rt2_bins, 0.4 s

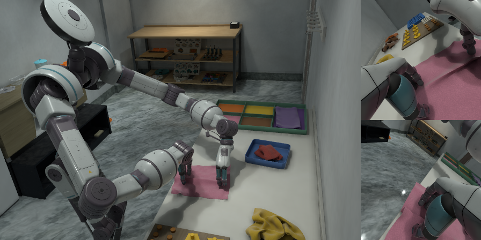R 521 2 21, 0 -1 -100, -2 100 -1, 52, tips 21 22 154, 30 94 155, 6 94 154. L 708 5 21, 0 1 -100, -3 100 1, 52, tips 21 -22 153, 30 -94 155, 6 -94 154. Base. Camera 842 -1306 1024, -21 87 -45, 98 20 -7

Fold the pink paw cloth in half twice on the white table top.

0 128 127 128 128 128 128 150 129 129 127 128 127 128 128 127 128 129 128 128 128 128 128 152 129 125 128 128 130 128 128 129 128 128 128 128
